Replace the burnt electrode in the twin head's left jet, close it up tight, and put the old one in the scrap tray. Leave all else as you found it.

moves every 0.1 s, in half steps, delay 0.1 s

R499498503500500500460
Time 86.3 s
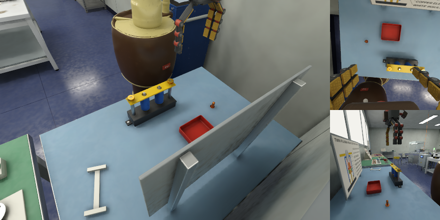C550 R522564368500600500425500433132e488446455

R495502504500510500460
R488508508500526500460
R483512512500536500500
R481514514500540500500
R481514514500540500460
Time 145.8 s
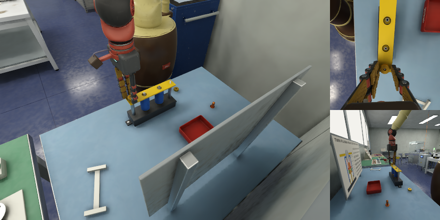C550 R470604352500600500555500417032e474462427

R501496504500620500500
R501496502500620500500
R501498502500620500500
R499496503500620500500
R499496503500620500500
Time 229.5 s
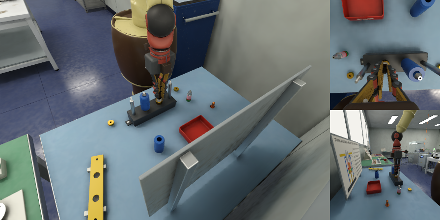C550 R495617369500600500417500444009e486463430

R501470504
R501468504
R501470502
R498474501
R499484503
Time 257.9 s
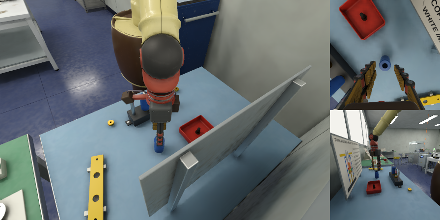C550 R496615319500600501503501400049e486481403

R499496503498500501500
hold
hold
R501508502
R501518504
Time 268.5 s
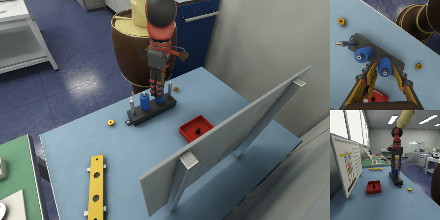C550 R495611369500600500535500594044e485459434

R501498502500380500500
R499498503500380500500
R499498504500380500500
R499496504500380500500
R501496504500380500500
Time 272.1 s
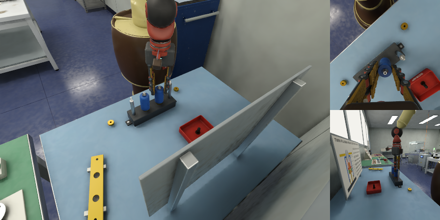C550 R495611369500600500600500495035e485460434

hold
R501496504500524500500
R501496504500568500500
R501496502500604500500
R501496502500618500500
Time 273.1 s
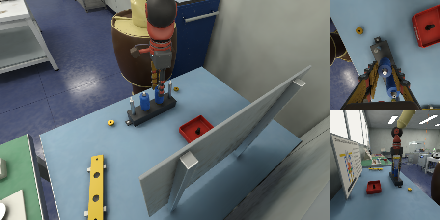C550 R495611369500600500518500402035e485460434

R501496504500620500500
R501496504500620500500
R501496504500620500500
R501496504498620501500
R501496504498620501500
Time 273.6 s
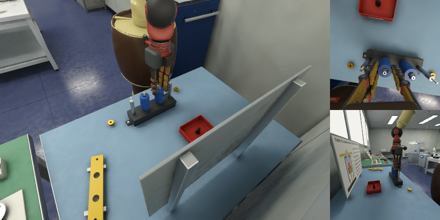C550 R495611369500600500424500435035e485460434

R501496504498620501500
R501496504500622500500
R501496504500622500500
R501496504500620500500
R501496504500620500500
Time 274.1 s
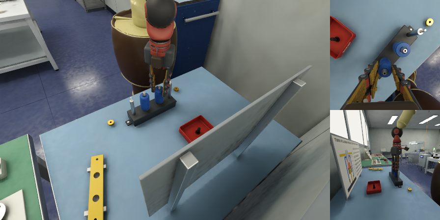C550 R495611369500600500406500533035e485460434

R501496504500620500500
R501496502500620500500
R501496502500620500500
R501496502500620500500
R501496502500620500500
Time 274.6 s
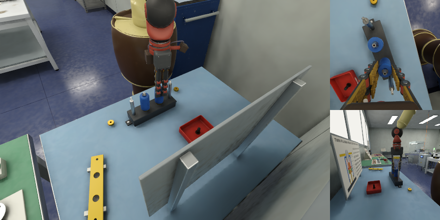C550 R495611369500600500481500598035e485460434

R501496502500620500500
R501496502500620500500
R501496502500620500500
R501496502500620500500
R501496502500596500514
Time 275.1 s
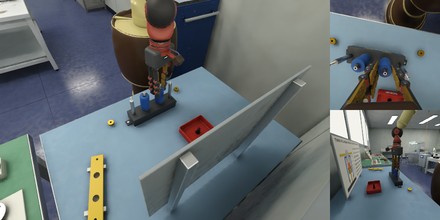C550 R495611369500600500575500566035e485460434

R501496502500552500509
hold
hold
hold
hold
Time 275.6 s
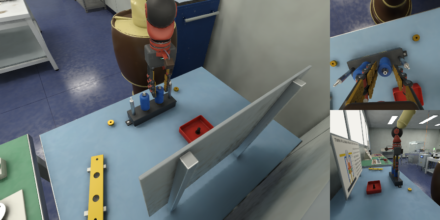C550 R495611369500600500593500538043e485460434

R499498504500474500500
R499496504500430500500
R499496504500396500500
R501496504500382500500
R501498504500380500500
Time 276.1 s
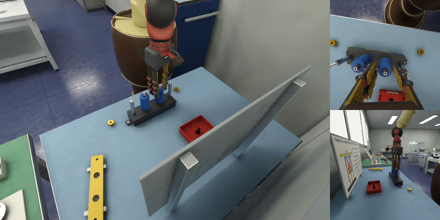C550 R495611369500600500563500578044e485460434

R501498502500380500500
R499496503500380500500
R499496503500380500500
R499496503500380500500
R501498502500380500500
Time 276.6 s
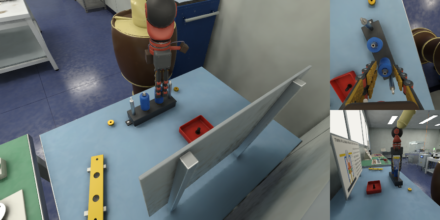C550 R495611369500600500464500593044e485460434

R501498502500380500500
R501496502500380500500
R499496503500380500500
R499496504500380500500
R499496504500380500500
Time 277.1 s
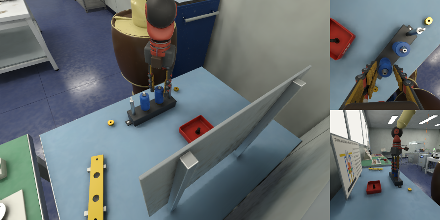C550 R495611369500600500401500516044e485460434

R501496502500380500500
R501496502500380500500
R501498502500380500500
R501498502500380500500
R501498502500380500500
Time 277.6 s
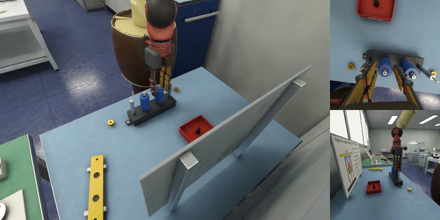C550 R495611369500600500437500422044e485460434

R501496502500380500500
R499496503500380500500
R499496504499380498500
R499496504499380498500
R501496502498382501500
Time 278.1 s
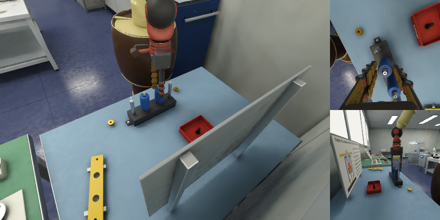C550 R495611369500600500535500406044e485460434

R501496502498380501500
R501498504500380500500
R499498504500380500500
R499496503500406500500
R501496502500450500500
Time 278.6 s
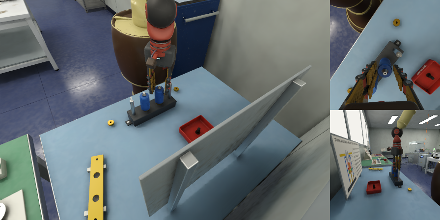C550 R495611369500600500598500482044e485460434

hold
hold
R499496503500500500500
hold
hold
R501496504500500500482
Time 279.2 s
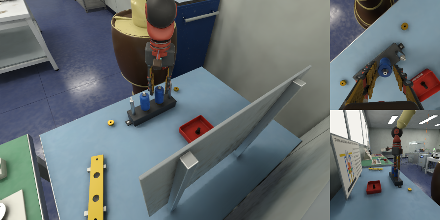C550 R495611369500600500600500495044e485460434

hold
hold
hold
hold
R501498502
hold
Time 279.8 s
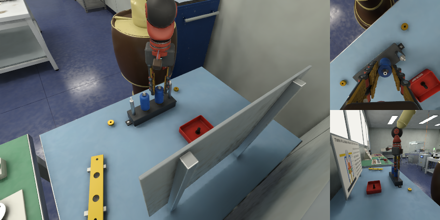C550 R495611369500600500600500495035e485460434

hold
R501498502500508500500
R501498502498548501500
R501498502498590501500
R501498502498614501500
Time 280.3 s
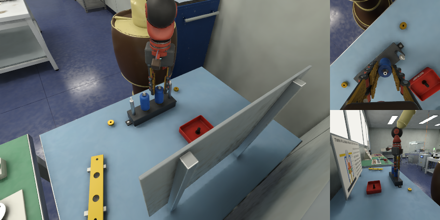C550 R495611369500600500599500484035e485460434

R501498502500618500500
R501498502500620500500
R501498502500620500500
R499498503500620500500
R499498503500620500500
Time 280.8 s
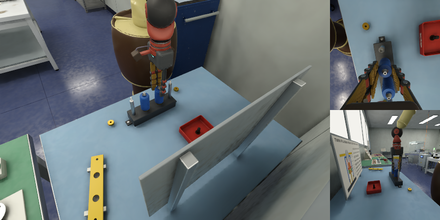C550 R495611369500600500538500408035e485460434

R499498503500620500500
R499498503500620500500
R499498503500620500500
R499498504500620500500
R499498504500620500500
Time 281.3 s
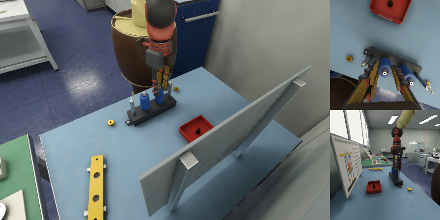C550 R495611369500600500439500420035e485460434

R499498504500620500500
R499498504500622500500
R499498504500622500500
R501498504500620500500
R501498504500620500500
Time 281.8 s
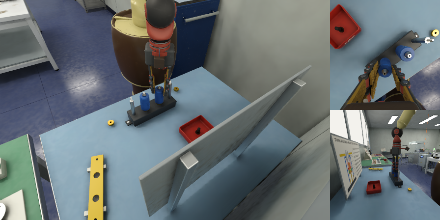C550 R495611369500600500401500513035e485460434

R501498504500620500500
R501498504500620500500
R501498504500620500500
R501498504500620500500
R501498504500620500500
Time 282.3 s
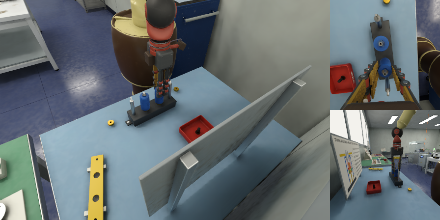C550 R495611369500600500461500592035e485460434

R501498504500620500500
R501498504500620500500
R501498504500620500500
R501498502500620500500
R501498502500612500515
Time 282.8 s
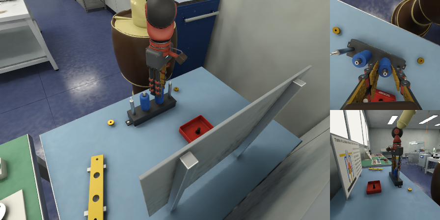C550 R495611369500600500560500580035e485460434

R501498502500574500509
R501498502500532500500
hold
hold
R501496502
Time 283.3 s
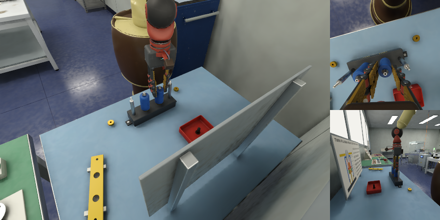C550 R495611369500600500593500538039e485460434

R501496502500492500500
R501496502500454500500
R501496502500410500500
R501496502500384500500
R501496502499380498500
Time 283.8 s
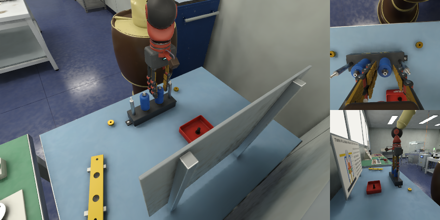C550 R495611369500600500577500563044e485460434

R499496504499380498500
R499496504500380500500
R499496504500380500500
R501498502500380500500
R501498502500380500500
